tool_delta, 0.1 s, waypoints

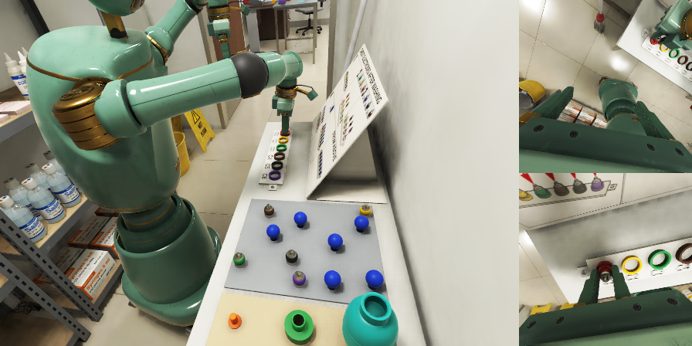R 40 458 839, -9 100 1, -19 0 -98, 23. L -137 240 972, 0 100 0, 10 0 -99, 110. Camera 489, -7 61 79, 99 11 0

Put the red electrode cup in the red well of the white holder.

R500500500500500500512 L500500500
